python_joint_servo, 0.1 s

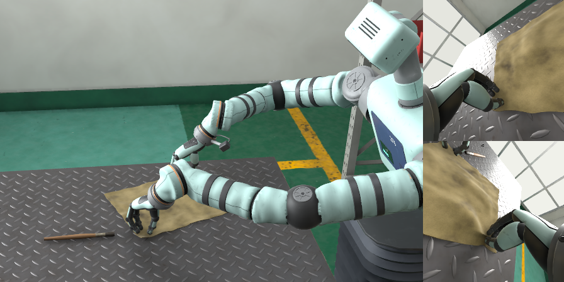R joints 60 61 -35 107 68 -89 77, 631 -248 12, 1 0 -100, 100 -1 1, 4, tips 13 32 103, 18 48 104, 3 49 104. L joints 97 20 -56 41 81 -61 22, 757 -13 13, 0 0 -100, -83 56 0, 14, tips 13 -26 104, 17 -53 105, 3 -54 105. Torso joints 78. Camera 814 1208 913, -15 -87 -47, -99 16 3
right.servo_j([1.042, 1.069, -0.608, 1.862, 1.179, -1.545, 1.342])
right.gripper.move(0.004)
right.move_thumb(0.013, 0.032, 0.103)
right.move_index(0.018, 0.048, 0.104)
right.move_middle(0.003, 0.049, 0.104)
left.servo_j([1.692, 0.345, -0.980, 0.713, 1.416, -1.071, 0.389])
left.gripper.move(0.014)
left.move_thumb(0.013, -0.026, 0.104)
left.move_index(0.017, -0.053, 0.105)
left.move_middle(0.003, -0.054, 0.105)
torso.move(0.078)

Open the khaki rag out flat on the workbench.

right.servo_j([1.032, 1.051, -0.640, 1.980, 1.172, -1.726, 1.618])
right.gripper.move(0.007)
right.move_thumb(0.013, 0.029, 0.104)
right.move_index(0.018, 0.049, 0.105)
right.move_middle(0.003, 0.050, 0.105)
left.servo_j([1.684, 0.338, -0.933, 0.671, 1.494, -1.076, 0.190])
left.gripper.move(0.016)
left.move_thumb(0.013, -0.026, 0.105)
left.move_middle(0.003, -0.055, 0.107)
